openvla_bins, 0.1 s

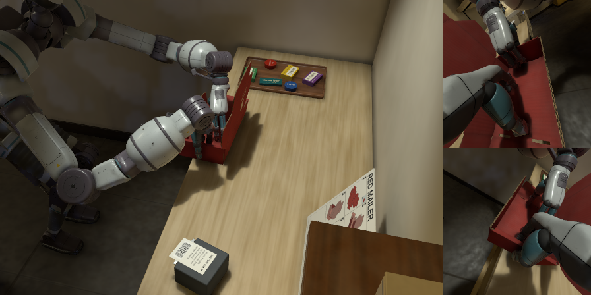R -76 18 1682, -8 85 52, 32 -47 82, 5, tips 22 45 153, 29 69 153, 6 71 153. L -18 -81 1809, 0 75 67, -13 -66 74, 101, tips 21 2 153, 30 -118 155, 5 -120 154. Base. Camera 1979, 2 -74 -67

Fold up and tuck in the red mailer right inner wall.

128 124 123 137 130 126 0 128 123 129 128 130 129 128 129 128 128 128 128 128 128 128 228 128 128 128 128 128 128 129 129 129 128 128 128
